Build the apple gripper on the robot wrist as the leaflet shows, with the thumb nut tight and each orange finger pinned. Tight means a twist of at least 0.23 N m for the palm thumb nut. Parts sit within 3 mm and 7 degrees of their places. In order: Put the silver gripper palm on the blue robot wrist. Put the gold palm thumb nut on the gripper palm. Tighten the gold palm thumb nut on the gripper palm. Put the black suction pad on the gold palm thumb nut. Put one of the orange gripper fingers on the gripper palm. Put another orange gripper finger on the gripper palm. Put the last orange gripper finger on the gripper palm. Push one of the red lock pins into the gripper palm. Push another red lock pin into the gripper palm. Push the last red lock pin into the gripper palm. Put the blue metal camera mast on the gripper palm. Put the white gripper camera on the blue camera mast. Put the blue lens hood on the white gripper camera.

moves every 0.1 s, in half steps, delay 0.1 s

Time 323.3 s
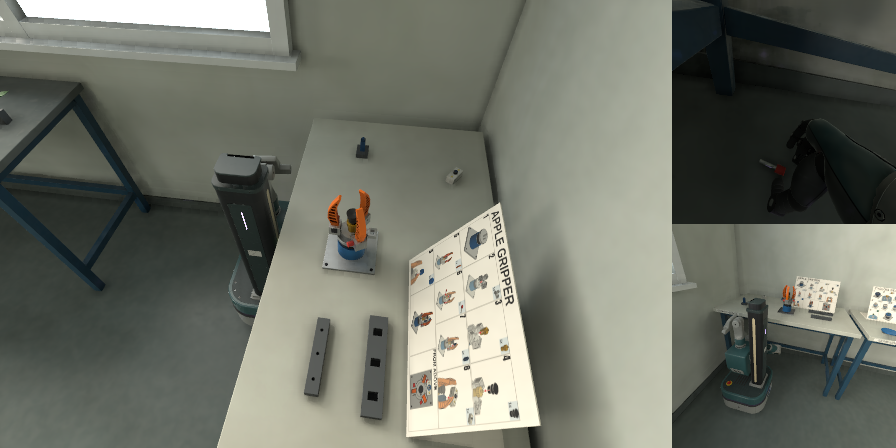C553 R561909484519593533587500450029t516516608i516577609m506544574r490540566l479539560e512832407

Rt501504499
hold
Rt500499500
hold
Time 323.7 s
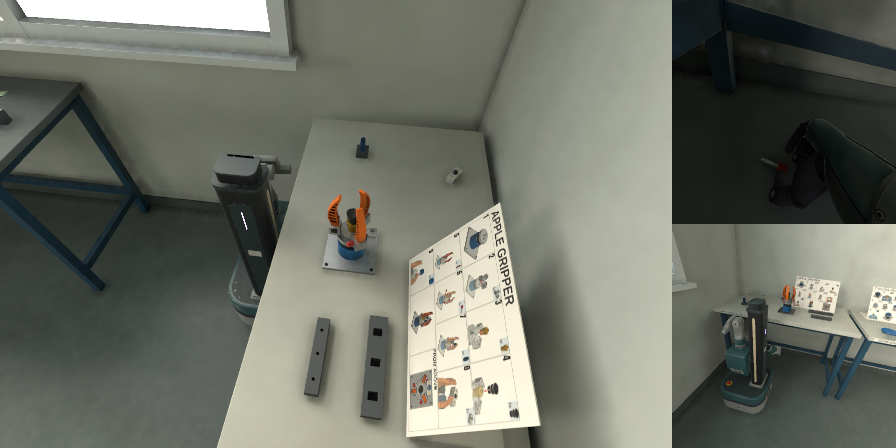C553 R561910484519593533587500450017t517524606i517568608m506544574r490540566l479539560e510833407

Rt500503500
Rt500500499i501498499l500500499
Rt500499500i500499500
R500502500t500501500i500499500
R500506500t500503500i500498499m500500498r500500498l501500498
R500508500m500500497r500500497l501500497
R499508499501502499500t500501500i500501500m500500501r500500501l500500501
